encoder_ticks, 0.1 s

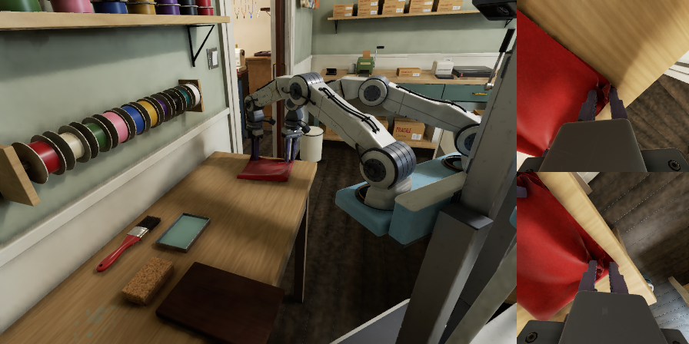R joints -35 63 46 5 68 30, 765 180 21, -1 9 -100, 6 -99 -9, 18. L joints 11 57 58 0 60 83, 862 302 21, 8 2 -100, 99 7 8, 18. Torso joints 687. Camera -152 741 537, 80 -36 -48, -43 -90 -4
1648,2764,2573,2102,2827,2390,18,2175,2698,2708,2043,2734,2990,18,687

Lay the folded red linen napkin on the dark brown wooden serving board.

1665,2736,2630,2104,2800,2370,23,2173,2749,2601,2043,2790,2992,22,687
